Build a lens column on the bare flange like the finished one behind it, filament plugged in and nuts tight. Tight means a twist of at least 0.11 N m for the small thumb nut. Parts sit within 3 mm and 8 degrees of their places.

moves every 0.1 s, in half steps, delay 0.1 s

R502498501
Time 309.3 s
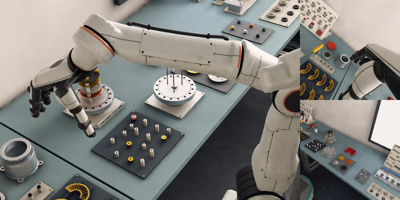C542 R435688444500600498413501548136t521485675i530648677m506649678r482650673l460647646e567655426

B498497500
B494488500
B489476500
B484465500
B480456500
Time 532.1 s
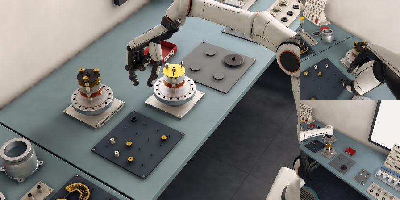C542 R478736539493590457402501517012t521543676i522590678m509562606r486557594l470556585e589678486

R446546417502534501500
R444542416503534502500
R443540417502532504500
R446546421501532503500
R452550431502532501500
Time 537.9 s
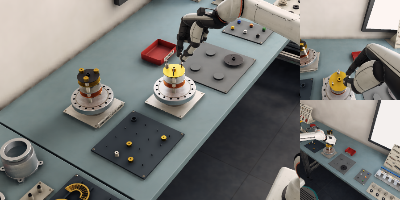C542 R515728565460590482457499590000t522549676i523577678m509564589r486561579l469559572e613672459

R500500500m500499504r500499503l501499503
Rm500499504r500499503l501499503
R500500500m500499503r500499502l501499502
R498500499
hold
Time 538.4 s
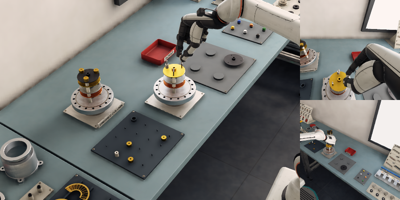C542 R514728566460590482457499590000t522549676i523578678m510562593r486560583l470558575e613672459

hold
hold
R504504500m500500501r500500501l500500501
R506510501
R504514500
R502512501
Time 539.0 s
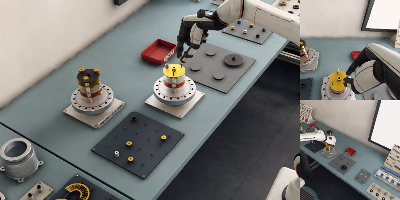C542 R515729566460590482457499590000t522549676i523578678m510562594r486559584l469558576e613672459

R500508500
hold
R501500498
hold
hold
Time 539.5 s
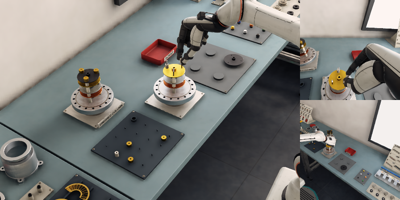C542 R515731566460590482457499590000t522549676i523578678m510562595r486559584l469558576e613672459

hold
R501522498
R502544497t501503500i501497499
R501536498t500501500i500499500
R500512500500500500500t500499500i500501500
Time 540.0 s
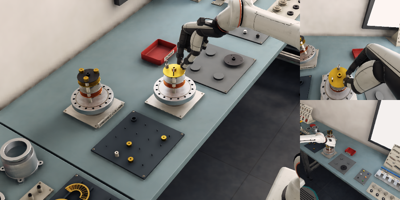C542 R515737565461590482457500590000t522549676i523578678m510562595r486559584l469558576e613672459

Rt500499500i500501500
R500502500t500498500i500502500
Rt500497500i500503500
Rt500493500i499508500m500500502r500499501l500499501
Rt499491500i498512499m500498505r500498504l500499502
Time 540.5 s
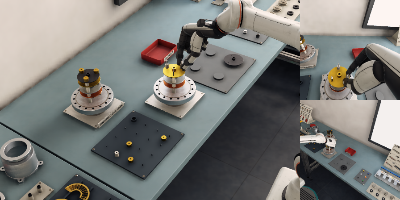C542 R515737566461590482457500590003t523547676i523580678m510562595r486559584l469558576e613672459

Rt498491501i498511500m500500503r500499503l500499502
R501496498i498508500m499500507r500499507l501499506
R500468500t500503501i500501501m499501507r500499506l501499507
R498442496t500506499i500498499m499500505l501499504
R480440475500494500500t500504500i500498500l500500502
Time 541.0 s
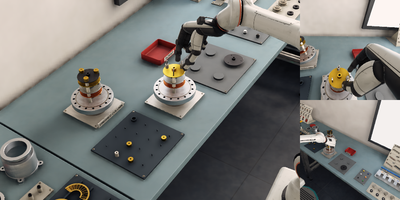C542 R515733566460590482457499590016t521540677i521593678m509562604r486557593l470556584e613672459

R461462448500486500500t500502500i500498500
R446494428500484500500t500505499i500495499m500500499r500501499l500500499
R441520418500484500500t500501500i500499500m500500501r499500500l501500500
R435532415500482500500t500503499i500497499m500501500l500500499
R434536417499482502500t500498501i500501501m500501501r500500501l500500501
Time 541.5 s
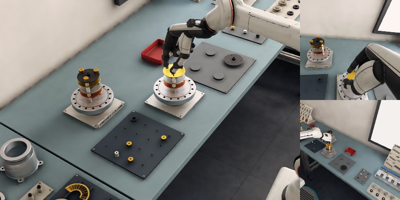C542 R504729551463590478448499585008t521545676i522589677m509561604r486557593l470556584e615672457

R434538417497484501500t500501500i500499500l501500500
R435540415497484501500t500505499i500495499m500500497r500501497l501500498
R439540417499484502500t500499500i499500500m500500501r500500501l501500500
R440540415498482503500m500500501r500500501l500500501
R436540418498482503500
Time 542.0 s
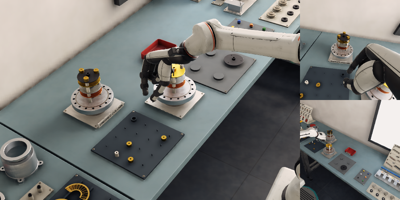C542 R484740525468591472434500575007t521546676i522588678m509562604r486557593l470555584e615672459

R433540420499484502500i500501500
R432536418499484502500t500499500
R434536414499484502500
R438546419498484503500
R443556431498484503500
